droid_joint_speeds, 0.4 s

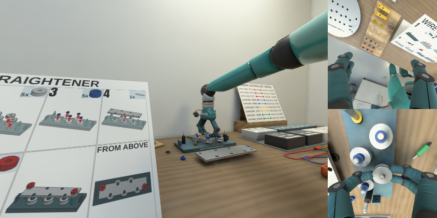R joints 87 93 -94 69 110 -73 13, 448 -604 39, -1 -1 -100, 93 -37 0, 32, tips 0 -26 129, 12 23 130, -12 23 130. L joints 132 69 -84 71 -65 115 -55, 487 284 377, 0 0 -100, 0 -100 0, 126, tips 0 75 145, 12 -74 147, -12 -74 147. Torso joints 463. Base. Head -41 2. Camera 175 -60 201, 75 -66 -4, -66 -75 0

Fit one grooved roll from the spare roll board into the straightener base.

[0.00, -0.02, -0.07, -0.01, 0.03, 0.06, -0.01, 0.87, 0.000, 0.000, 0.000, 0.000, 0.000, 0.000, 0.000, 0.000, 0.000, 0.00, 0.00, 0.00, 0.00, 0.00, 0.00, 0.00, 0.00, 0.000, 0.000, 0.000, 0.000, 0.000, 0.000, 0.000, 0.000, 0.000, 0.000, 0.000, 0.000, 0.000, 0.00, 0.00]
